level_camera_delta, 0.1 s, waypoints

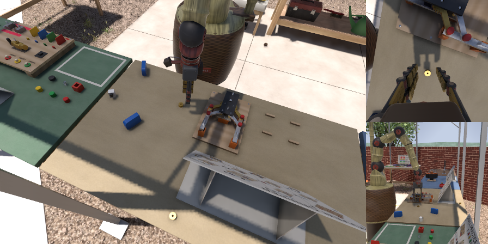R 42 585 527, 1 100 0, -1 0 -100, 50. Base. Camera 1501, 3 83 55, 100 -4 0

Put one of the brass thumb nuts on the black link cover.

R491509501500486502500 B500500500
